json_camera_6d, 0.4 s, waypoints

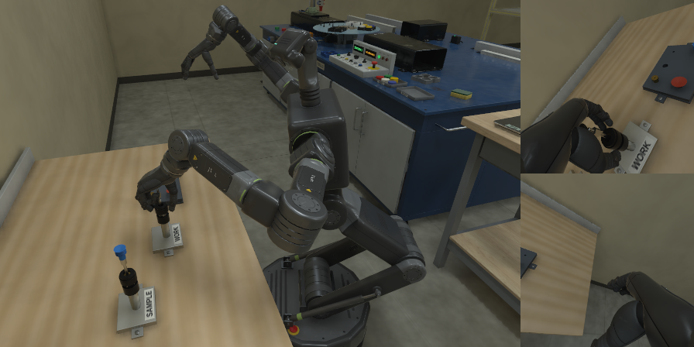R -223 -364 1323, 1 85 52, -100 -2 6, 96, tips 15 -12 123, 21 106 124, 4 106 125, -13 107 122, -28 104 102. L -260 85 927, 1 85 52, 99 7 -14, 40, tips 15 -20 124, 23 -75 126, 6 -75 126, -9 -40 66, -21 -39 59. Camera 1525, -1 -86 -52
{"right": {"position": [-0.223, -0.364, 1.323], "rotation": [-0.058, 0.519, -0.853, -0.998, -0.018, 0.056], "gripper": 0.096, "thumb": [0.015, -0.012, 0.123], "index": [0.021, 0.106, 0.124], "middle": [0.004, 0.106, 0.125], "ring": [-0.013, 0.107, 0.122], "little": [-0.028, 0.104, 0.102]}, "left": {"position": [-0.260, 0.085, 0.927], "rotation": [0.162, -0.517, 0.841, 0.987, 0.074, -0.144], "gripper": 0.040, "thumb": [0.015, -0.020, 0.124], "index": [0.023, -0.075, 0.126], "middle": [0.006, -0.075, 0.126], "ring": [-0.009, -0.040, 0.066], "little": [-0.021, -0.039, 0.059]}}

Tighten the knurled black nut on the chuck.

{"right": {"position": [-0.224, -0.364, 1.324], "rotation": [-0.058, 0.518, -0.853, -0.998, -0.019, 0.056], "gripper": 0.096, "thumb": [0.015, -0.012, 0.123], "index": [0.021, 0.106, 0.124], "middle": [0.004, 0.106, 0.125], "ring": [-0.013, 0.107, 0.122], "little": [-0.028, 0.104, 0.102]}, "left": {"position": [-0.261, 0.084, 0.927], "rotation": [-0.658, -0.389, 0.645, 0.753, -0.351, 0.556], "gripper": 0.039, "thumb": [0.015, -0.021, 0.124], "index": [0.023, -0.074, 0.125], "middle": [0.006, -0.075, 0.126], "ring": [-0.010, -0.041, 0.065], "little": [-0.021, -0.039, 0.059]}}
